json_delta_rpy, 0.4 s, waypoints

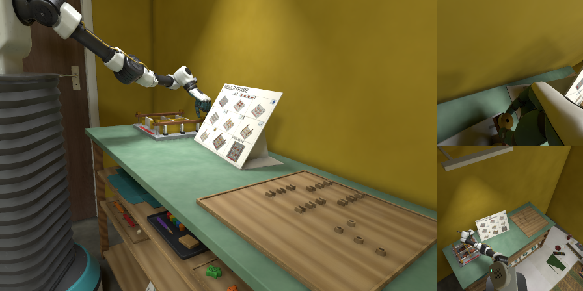R 390 -712 876, -1 0 -100, -35 -93 1, 12, tips 15 27 124, 15 65 126, 7 43 64, -10 42 57, -22 41 52. Base. Camera -1048 -720 1126, 96 -5 -27, -4 -100 5

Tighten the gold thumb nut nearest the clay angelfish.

{"arm": {"position": {"x": -1.0, "y": -0.3, "z": -0.6}, "rotation": {"roll": 0.3, "pitch": -0.2, "yaw": 31.6}, "grip": 0.22, "thumb": {"thumb_x": 0.0, "thumb_y": -6.3, "thumb_z": 0.0}, "index": {"index_x": -0.2, "index_y": 6.1, "index_z": -0.1}, "middle": {"middle_x": 0.0, "middle_y": 0.0, "middle_z": 6.2}, "ring": {"ring_x": 0.5, "ring_y": 0.0, "ring_z": 3.1}, "little": {"little_x": 0.3, "little_y": -1.0, "little_z": 3.9}}, "base": {"forward": 0.1, "left": 0.0, "turn_left": 0.0}}
